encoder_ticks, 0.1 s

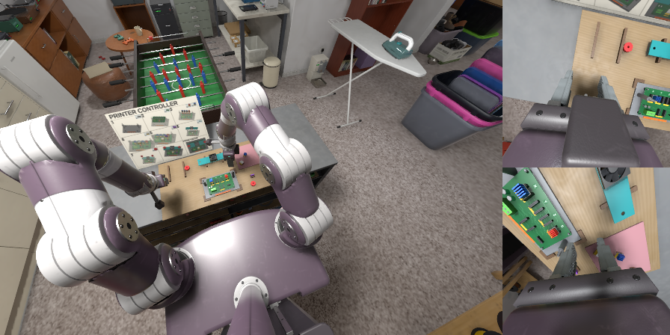R joints -15 45 13 93 1 28 121, 475 -79 89, 0 1 -100, 95 -30 0, 40. L joints 10 21 28 122 -1 -21 -9, 438 255 132, 48 8 -87, 3 -100 -8, 49. Torso joints 825. Base. Camera 7 -21 805, 48 -17 -86, -33 -94 0
1883,2559,2201,3106,2062,2368,3422,40,2163,2292,2371,3440,2037,1806,1949,49,825,0,0,2048

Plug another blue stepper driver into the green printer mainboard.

1958,2578,2193,3076,2047,2386,3419,40,2163,2292,2371,3439,2039,1807,1947,49,825,0,0,2048
